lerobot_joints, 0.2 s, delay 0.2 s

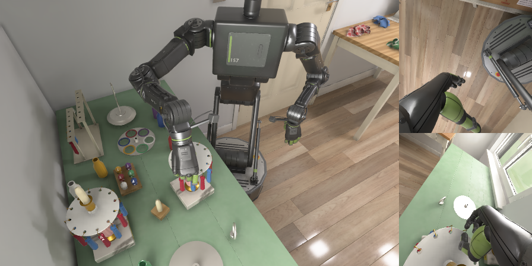R joints 74 33 -65 79 64 -76 25, 602 -153 975, -15 0 -99, 94 30 -14, 3, tips 18 33 106, 18 58 108, 7 45 63, -10 43 56, -22 42 51. L joints -32 31 -13 126 15 -103 33, 85 268 698, -78 7 -62, -62 -19 76, 96, tips 15 12 123, 21 -106 124, 4 -106 125, -13 -107 122, -28 -104 102. Torso joints 428. Base. Camera 1026 -65 1630, -68 -10 -73, -13 99 -1
{"right_j1.pos": 74.5, "right_j2.pos": 32.6, "right_j3.pos": -64.8, "right_j4.pos": 79.1, "right_j5.pos": 63.9, "right_j6.pos": -75.9, "right_j7.pos": 25.4, "right_grip.pos": 3, "right_thumb_x.pos": 17.6, "right_thumb_y.pos": 33.3, "right_thumb_z.pos": 106.4, "right_index_x.pos": 18.2, "right_index_y.pos": 58.5, "right_index_z.pos": 108.2, "right_middle_x.pos": 6.5, "right_middle_y.pos": 44.6, "right_middle_z.pos": 63.2, "right_ring_x.pos": -10.4, "right_ring_y.pos": 43.1, "right_ring_z.pos": 56.1, "right_little_x.pos": -22.2, "right_little_y.pos": 42.3, "right_little_z.pos": 50.8, "left_j1.pos": -32.3, "left_j2.pos": 31.2, "left_j3.pos": -13.5, "left_j4.pos": 126.0, "left_j5.pos": 15.4, "left_j6.pos": -102.8, "left_j7.pos": 33.1, "left_grip.pos": 100, "left_thumb_x.pos": 15.1, "left_thumb_y.pos": 12.0, "left_thumb_z.pos": 123.1, "left_index_x.pos": 21.1, "left_index_y.pos": -105.7, "left_index_z.pos": 124.2, "left_middle_x.pos": 4.0, "left_middle_y.pos": -106.2, "left_middle_z.pos": 125.3, "left_ring_x.pos": -12.5, "left_ring_y.pos": -106.9, "left_ring_z.pos": 121.5, "left_little_x.pos": -28.1, "left_little_y.pos": -104.4, "left_little_z.pos": 102.2, "t1.pos": 427.6, "forward.pos": 0.0, "left.pos": 0.0, "turn_left.pos": 0.0}

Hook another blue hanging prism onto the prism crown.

{"right_j1.pos": 73.8, "right_j2.pos": 32.8, "right_j3.pos": -64.9, "right_j4.pos": 79.2, "right_j5.pos": 63.5, "right_j6.pos": -75.3, "right_j7.pos": 25.4, "right_grip.pos": 0, "right_thumb_x.pos": 17.6, "right_thumb_y.pos": 35.5, "right_thumb_z.pos": 104.6, "right_index_x.pos": 19.0, "right_index_y.pos": 54.0, "right_index_z.pos": 106.1, "right_middle_x.pos": 6.6, "right_middle_y.pos": 44.7, "right_middle_z.pos": 63.1, "right_ring_x.pos": -10.7, "right_ring_y.pos": 42.5, "right_ring_z.pos": 56.5, "right_little_x.pos": -21.8, "right_little_y.pos": 42.3, "right_little_z.pos": 50.7, "left_j1.pos": -32.4, "left_j2.pos": 31.2, "left_j3.pos": -13.5, "left_j4.pos": 126.0, "left_j5.pos": 15.4, "left_j6.pos": -102.8, "left_j7.pos": 33.1, "left_grip.pos": 100, "left_thumb_x.pos": 15.1, "left_thumb_y.pos": 12.0, "left_thumb_z.pos": 123.1, "left_index_x.pos": 21.1, "left_index_y.pos": -105.6, "left_index_z.pos": 124.2, "left_middle_x.pos": 4.0, "left_middle_y.pos": -106.2, "left_middle_z.pos": 125.3, "left_ring_x.pos": -12.5, "left_ring_y.pos": -106.9, "left_ring_z.pos": 121.5, "left_little_x.pos": -28.1, "left_little_y.pos": -104.4, "left_little_z.pos": 102.2, "t1.pos": 427.6, "forward.pos": 0.0, "left.pos": 0.0, "turn_left.pos": 0.0}
